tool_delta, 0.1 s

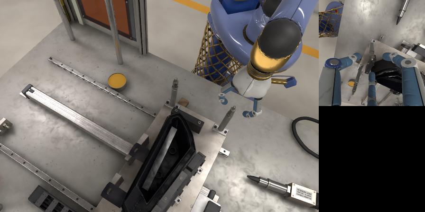R 238 591 333, 0 100 0, -58 0 -81, 59, tips 0 -38 147, 33 18 147, -32 19 146. Camera 1669, 2 88 47, 100 -2 0

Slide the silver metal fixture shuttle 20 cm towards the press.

R500500500500500500499t500501500i499500500m499500500
